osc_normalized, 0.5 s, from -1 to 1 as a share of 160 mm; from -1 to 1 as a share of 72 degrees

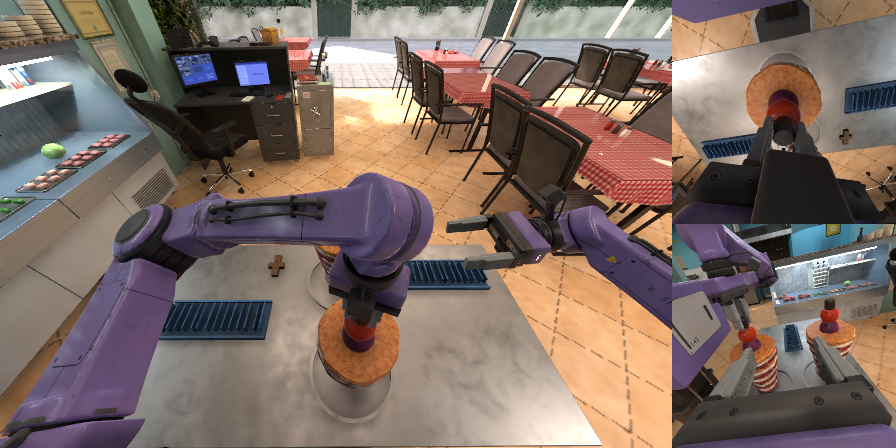R 415 -244 386, -1 99 -17, 100 1 0, 80. L 289 -42 362, 0 0 -100, 35 94 0, 31. Base. Head 0 45. Camera 132 0 720, 71 0 -70, 0 -100 0

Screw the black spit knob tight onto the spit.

[0.000, 0.000, 0.000, 0.000, 0.000, 0.000, -0.71, 0.005, 0.000, -0.001, 0.000, 0.000, -0.780, 0.43, 0.000, 0.000, 0.000, 0.000, 0.000]
